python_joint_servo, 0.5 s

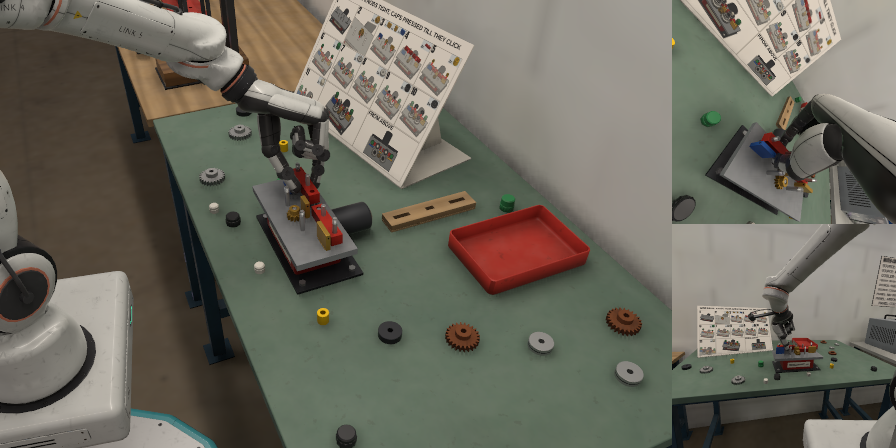R joints -43 0 123 -70 54 47, 508 227 103, 10 -37 -92, 98 19 3, 5, tips 22 47 176, 23 82 178, 9 64 89, -14 61 80, -31 59 72. Torso joints 392. Base. Camera 358 -676 755, 17 75 -64, 98 -22 0
arm.servo_j([-0.757, -0.005, 2.145, -1.224, 0.942, 0.825])
arm.gripper.move(0.005)
arm.move_thumb(0.022, 0.047, 0.176)
arm.move_index(0.023, 0.082, 0.178)
arm.move_middle(0.009, 0.064, 0.089)
arm.move_ring(-0.014, 0.061, 0.080)
arm.move_little(-0.031, 0.059, 0.072)
torso.move(0.392)
base.move(0.000, 0.000, 0.000)

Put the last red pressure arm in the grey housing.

arm.servo_j([-0.756, -0.003, 2.150, -1.230, 0.938, 0.836])
arm.gripper.move(0.000)
arm.move_thumb(0.023, 0.053, 0.175)
arm.move_index(0.024, 0.076, 0.177)
arm.move_ring(-0.015, 0.061, 0.080)
arm.move_little(-0.030, 0.059, 0.073)
